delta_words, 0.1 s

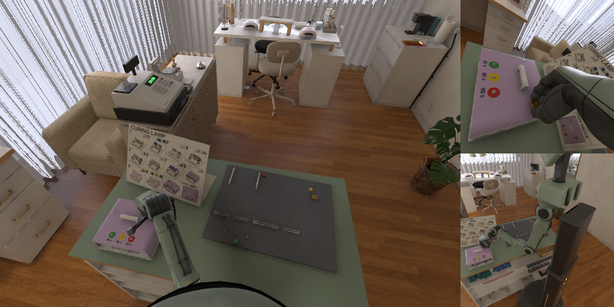R -315 812 436, -2 100 2, -65 -3 76, 15, tips 16 41 148, 31 75 150, 8 74 149, -14 49 77. Base. Camera 921, 0 72 70, 100 0 0

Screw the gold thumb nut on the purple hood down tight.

R left 1 away 1 cw 16 close 15t507523492i497487496m500489495r500500497 B500500500
